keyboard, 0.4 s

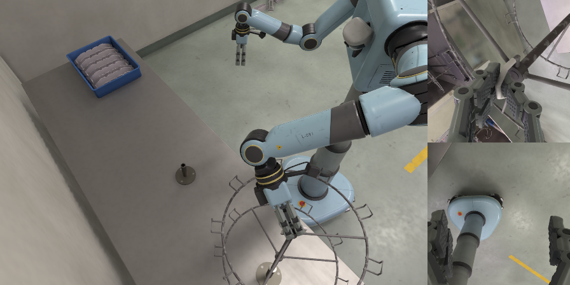R 95 968 1174, 0 100 0, 12 0 99, 104. L 162 713 227, 38 70 -60, 3 64 77, 0. Camera 1268, -3 82 57, 100 4 0

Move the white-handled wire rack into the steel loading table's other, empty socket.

L> f19
